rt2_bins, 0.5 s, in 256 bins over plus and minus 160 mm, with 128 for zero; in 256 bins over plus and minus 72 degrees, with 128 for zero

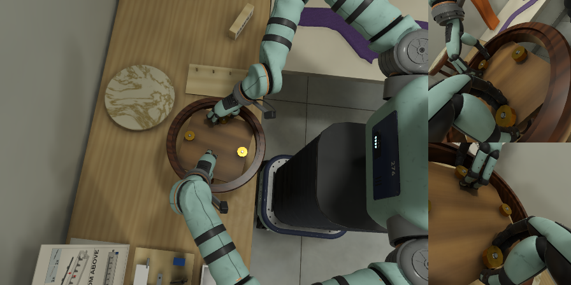R 473 -107 985, -1 0 -100, 93 37 0, 35, tips 13 15 104, 20 63 105, 6 63 106. L 502 49 985, 0 0 -100, 14 99 0, 35, tips 13 -15 104, 20 -63 105, 5 -63 105. Base. Camera 484 191 1841, 1 -25 -97, -99 -11 2

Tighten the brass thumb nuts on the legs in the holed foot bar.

0 127 128 128 128 128 123 151 128 131 128 128 125 128 128 125 128 128 128 129 127 128 122 150 128 126 128 128 130 128 128 131 128 128 128 128
